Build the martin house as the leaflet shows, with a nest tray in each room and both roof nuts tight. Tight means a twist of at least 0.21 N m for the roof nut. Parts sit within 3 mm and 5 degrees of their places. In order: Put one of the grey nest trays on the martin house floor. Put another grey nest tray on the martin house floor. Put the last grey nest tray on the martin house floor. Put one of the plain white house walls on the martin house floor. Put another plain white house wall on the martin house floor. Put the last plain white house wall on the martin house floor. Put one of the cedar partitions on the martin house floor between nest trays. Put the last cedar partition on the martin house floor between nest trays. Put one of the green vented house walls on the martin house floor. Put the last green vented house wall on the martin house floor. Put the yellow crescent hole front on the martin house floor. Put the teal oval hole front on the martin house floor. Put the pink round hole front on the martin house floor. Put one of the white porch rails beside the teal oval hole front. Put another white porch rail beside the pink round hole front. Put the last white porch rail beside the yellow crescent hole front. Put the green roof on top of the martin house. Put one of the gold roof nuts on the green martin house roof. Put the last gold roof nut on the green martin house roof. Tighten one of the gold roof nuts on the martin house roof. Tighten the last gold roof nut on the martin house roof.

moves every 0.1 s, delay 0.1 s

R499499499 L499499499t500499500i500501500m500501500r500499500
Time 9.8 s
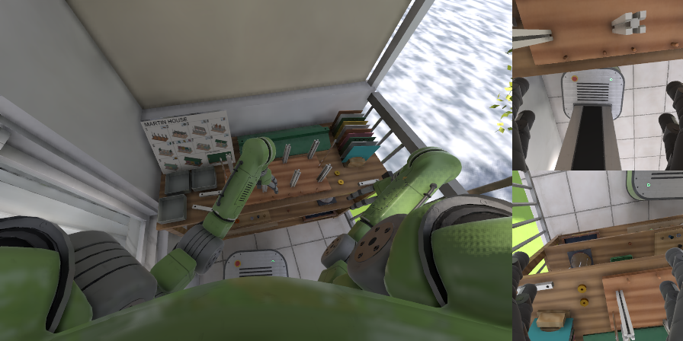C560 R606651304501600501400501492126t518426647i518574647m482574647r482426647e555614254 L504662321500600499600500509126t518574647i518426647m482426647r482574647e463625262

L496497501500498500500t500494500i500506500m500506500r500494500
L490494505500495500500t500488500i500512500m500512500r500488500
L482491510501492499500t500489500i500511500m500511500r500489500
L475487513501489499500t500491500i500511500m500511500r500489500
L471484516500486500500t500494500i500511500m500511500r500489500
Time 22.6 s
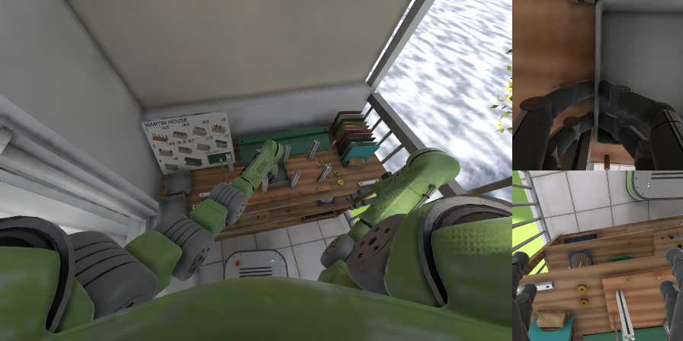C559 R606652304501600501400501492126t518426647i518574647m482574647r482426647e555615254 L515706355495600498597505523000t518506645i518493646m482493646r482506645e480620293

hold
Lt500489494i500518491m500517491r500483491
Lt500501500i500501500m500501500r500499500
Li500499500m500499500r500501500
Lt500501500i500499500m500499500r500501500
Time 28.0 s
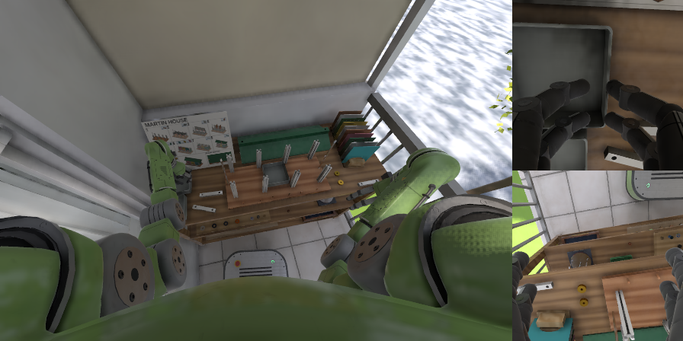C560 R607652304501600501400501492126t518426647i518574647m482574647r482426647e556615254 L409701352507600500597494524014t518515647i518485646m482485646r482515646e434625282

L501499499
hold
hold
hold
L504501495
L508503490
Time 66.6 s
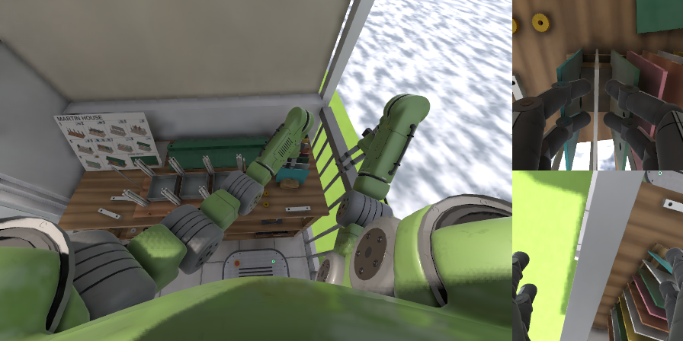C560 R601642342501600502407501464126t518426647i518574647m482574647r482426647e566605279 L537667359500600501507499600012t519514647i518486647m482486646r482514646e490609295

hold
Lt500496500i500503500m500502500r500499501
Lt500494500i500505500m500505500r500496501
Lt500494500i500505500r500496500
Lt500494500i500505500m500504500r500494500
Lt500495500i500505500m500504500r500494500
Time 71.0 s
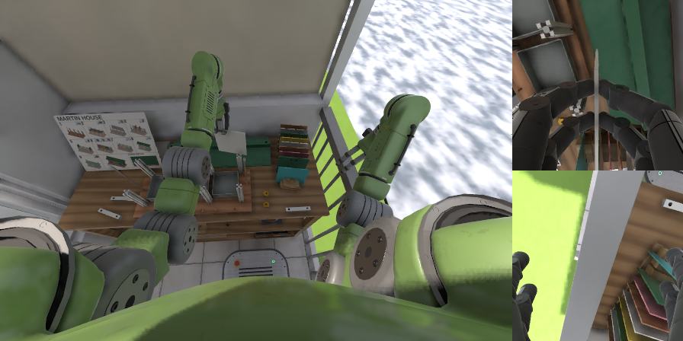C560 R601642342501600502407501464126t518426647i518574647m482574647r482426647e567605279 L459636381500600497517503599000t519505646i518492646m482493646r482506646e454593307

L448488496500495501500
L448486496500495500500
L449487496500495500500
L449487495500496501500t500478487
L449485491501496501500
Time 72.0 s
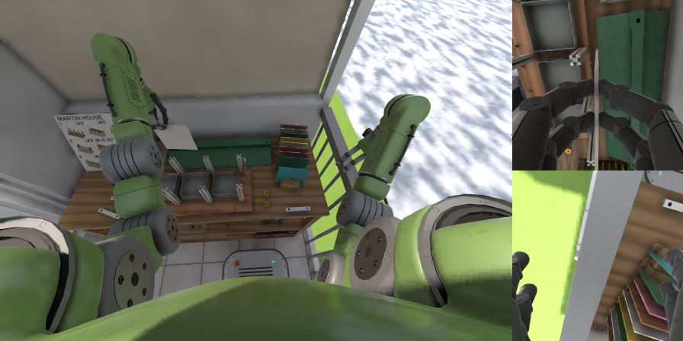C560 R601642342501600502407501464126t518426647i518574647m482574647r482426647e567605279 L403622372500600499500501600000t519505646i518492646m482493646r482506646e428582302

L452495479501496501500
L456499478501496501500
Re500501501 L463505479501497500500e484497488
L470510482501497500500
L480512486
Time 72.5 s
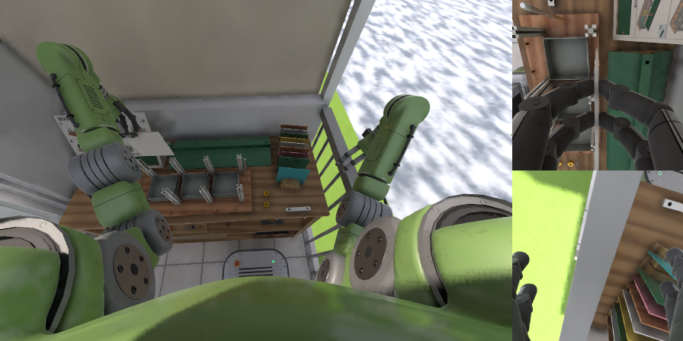C560 R601643342501600502407501464126t518426647i518574647m482574647r482426647e567606279 L380624361500600501494499600000t519505646i518492646m482493646r482506646e418582296

L488511490501498500500
L495505495
L499501498
hold
hold
hold
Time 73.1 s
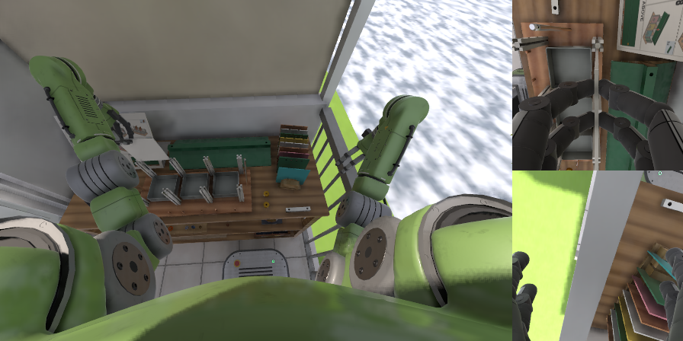C560 R601643342501600502407501464126t518426647i518574647m482574647r482426647e567606279 L377628359500600502492499600000t519505646i518492646m482493646r482506646e417585294

hold
L502499499
hold
hold
L501499498
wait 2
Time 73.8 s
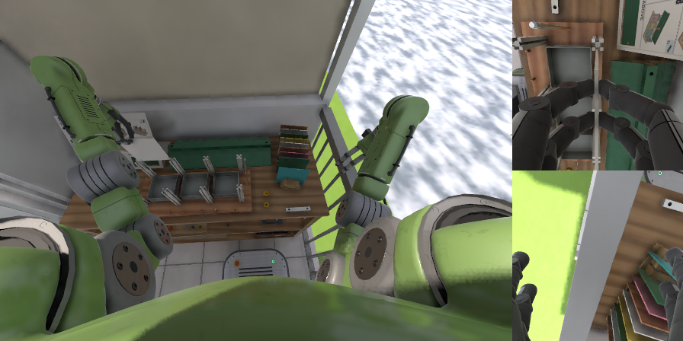C560 R601643342501600502407501464126t518426647i518574647m482574647r482426647e567606279 L377628359500600501492499600000t519505646i518492646m482493646r482506646e417585294

L500499499499501500500
L499500500
L499502500
L500504500
L500506499
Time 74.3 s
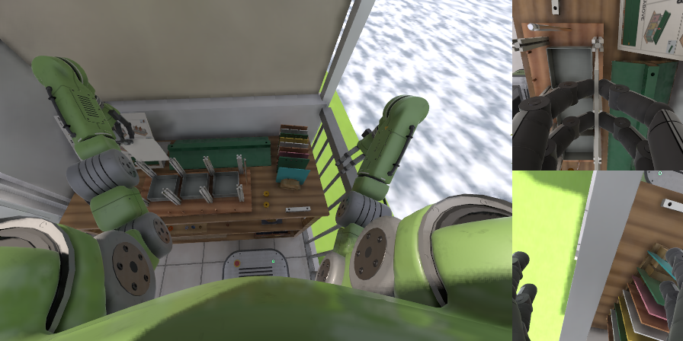C560 R601643342501600502407501464126t518426647i518574647m482574647r482426647e567606279 L377629359501600500493500600000t519505646i518492646m482493646r482506646e417585295

L501506498
L501505498
L501504498
hold
L501500499
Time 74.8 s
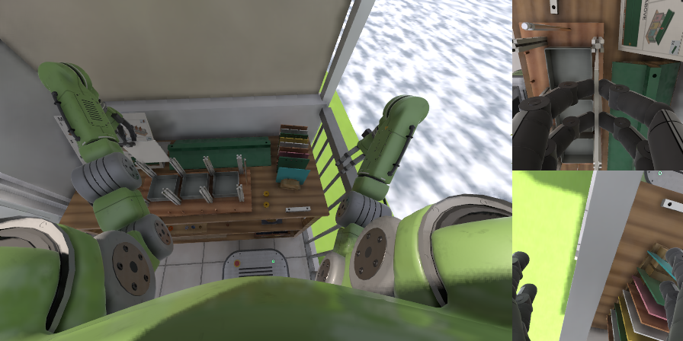C560 R601643342501600502407501464126t518426647i518574647m482574647r482426647e567606279 L377632359500600501493500600000t519505646i518492646m482493646r482506646e417587295

hold
hold
L500507498
L500517497
L500527497
L501534498
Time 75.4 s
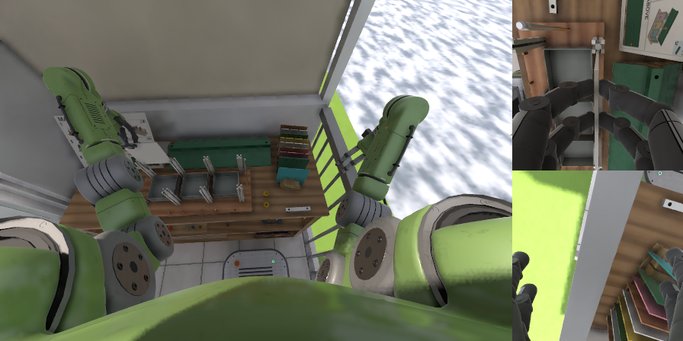C560 R601643342501600502407501464126t518426647i518574647m482574647r482426647e567606279 L377636359500600500493500600000t519505646i518492646m482493646r482506646e417590294

L501540499i500535476m500532478
L500542499
L500538499
L501532499
L501524499
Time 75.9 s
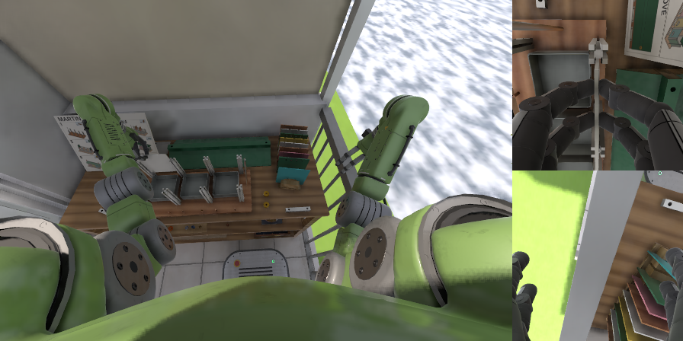C560 R601643342501600502407501464126t518426647i518574647m482574647r482426647e567606279 L377656359501600500493500600000t519505646i518492646m482493646r482506646e418602293

L501517498
L501512498
L501509498t499483491i500527484m500525485r500475485
L501505498t500494497i500510496m500509496r500491496
L500501498t500501500i500499500m500499500r500501500
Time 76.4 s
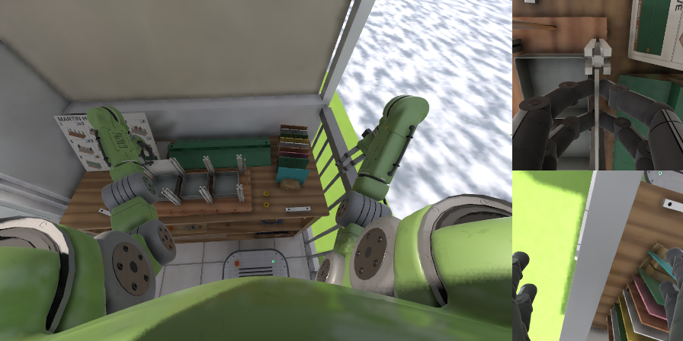C560 R601643342501600502407501464126t518426647i518574647m482574647r482426647e567606279 L377666359501600500493500600000t519506646i518492646m482493646r482507646e418607293

Lt500501500i500499500m500499500
L500500498t500501500i500498500m500498500r500501500
Lt500501500i500498500m500498500r500501500
Lt500506499i500495500m500495500r500505499
Lt500507499i500496500r500505499
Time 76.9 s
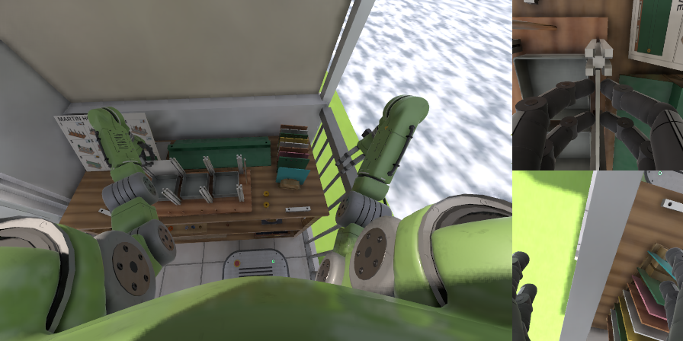C560 R601643342501600502407501464126t518426647i518574647m482574647r482426647e567606279 L377667359501600500493500600006t519510647i518488647m482489646r482511646e418607292

Lt500505500r500504500
hold
Lm500499501
Lt500499500
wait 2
R495500503500497500500t500505500i500495500m500495500r500505500 L500491498
R490500507500494500500t500511500i500489500m500489500r500511500 L501483498
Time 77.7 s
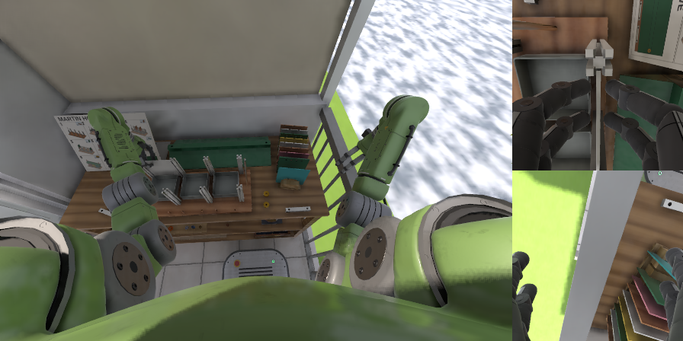C560 R601643342501600502407501464126t518426647i518573647m482573647r482427647e567606279 L377666359501600500493500600013t519514647i518486647m482485647r482515646e418607293

R485501512500490500500t500511500i500489500m500489500r500511500 L503479497
R482501516500487500500t500509499i500489499m500489499r500511499 L507480496
R479501519501484500500t500506500i500489500m500489500r500511500 L516480495
R477500520501483500500t500505500i500489500m500489500r500511500 L526480492
R476501520501482499500t500506500i500488500m500488500r500512500 L537480488
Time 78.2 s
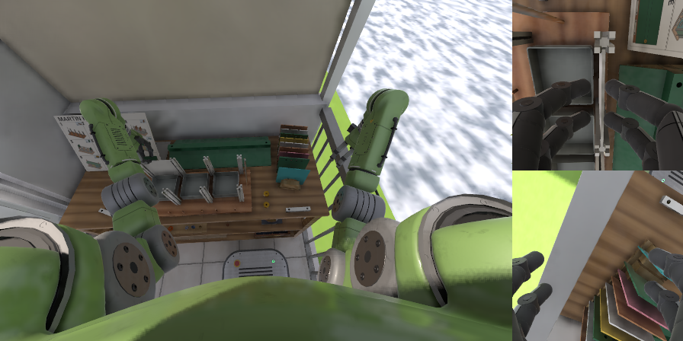C560 R591644351501600502418501443098t518442647i518555647m482555647r482445647e565606283 L382656357500600501493499600013t519514647i518486647m482485647r482515646e421604291

R475502521501482499500t500507500i500489500m500489500r500511500 L544480484
R474503521501482500500t500508500i500489500m500489500r500511500 L547482482499500499500
R475503521500483500500t500508500i500488500m500488500r500512500 L545484483
R475505520500483500500t500509500i500488500m500488500r500512500 L540486486
R475507520501482500500t500509500i500488500m500488500r500512500 L533489489
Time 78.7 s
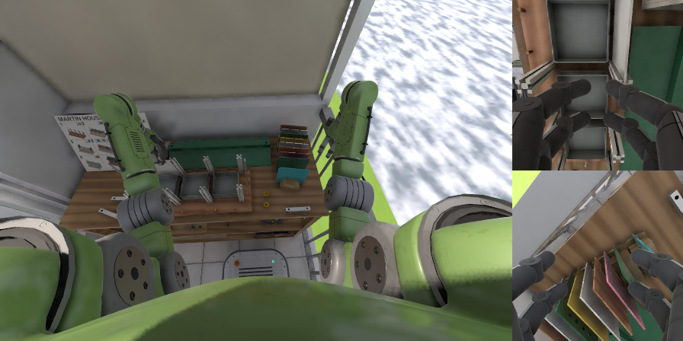C560 R577646364501600501442502419069t518453647i518538647m482538647r482462647e560605292 L405646350500600502493498600013t519514647i518486647m482485647r482515646e433605281

R475511521501482500500t500509500i500488500m500488500r500512500 L524492492
R475513522501482500500t500511500i500488500m500488500r500512500 L516495493
R476516523501482500500t500512500i500487500m500487500r500513500 L508497496
R477518523501483500500t500512500i500489500m500489500r500511500
R480517520501485500500t500512500i500494500m500494500r500506500
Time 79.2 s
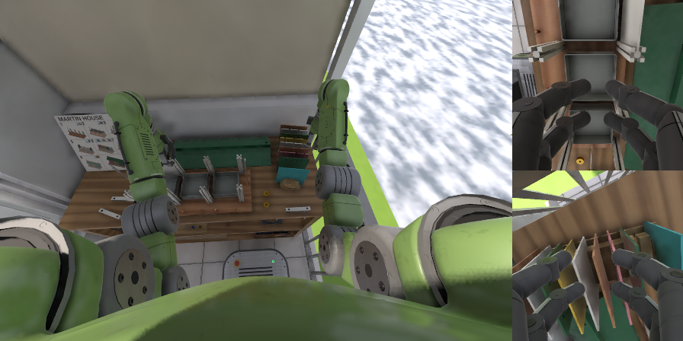C560 R563654377501600501476501403030t518472647i518518647m482518647r482482647e555606303 L414643346501600501493499600013t519514647i518486647m482485647r482515646e439603276

R483514517501487500500t500513500i500496500m500496500r500504500
R488510512501490501500t500503499i500494498m500494498r500506498
R493506508501494501500t500508497i500484494m500484494r500516494
R498502504501497500500t500504500i500501500m500501500r500499500
R500500500t500506498i500496498m500496498r500504498
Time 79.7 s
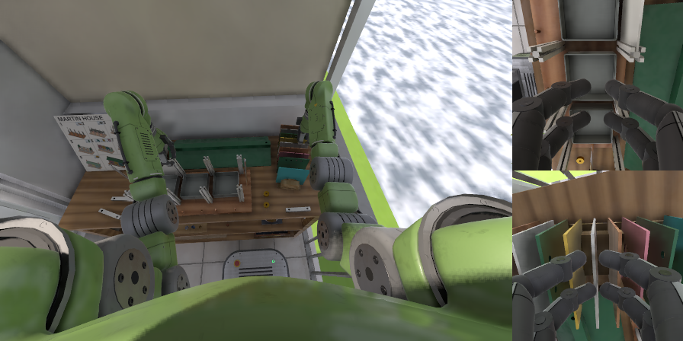C560 R557659384500600501491501400006t518484645i518506644m482507644r482493644e553605307 L414643346501600500493500600013t519514647i518486647m482485647r482515646e439603276

Rt500498502i500508503m500507503r500493503
Rt500499501m500505502r500495502
hold
hold
hold
R501499499
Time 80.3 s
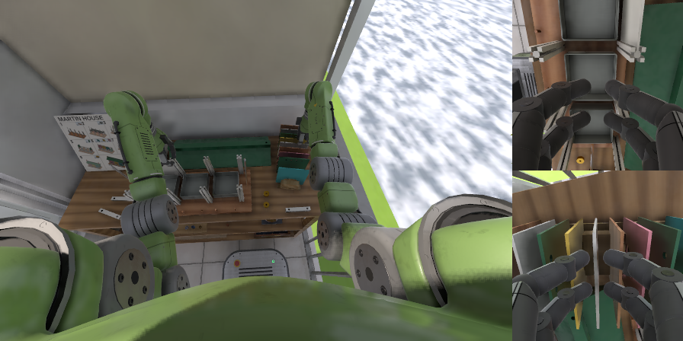C560 R557659384500600501492502400013t518485646i518514647m482514647r482486647e552605308 L414643346501600500493500600013t519514647i518486647m482485647r482515646e439603276

hold
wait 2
R501504500
R501510501
R500512501
R499512501
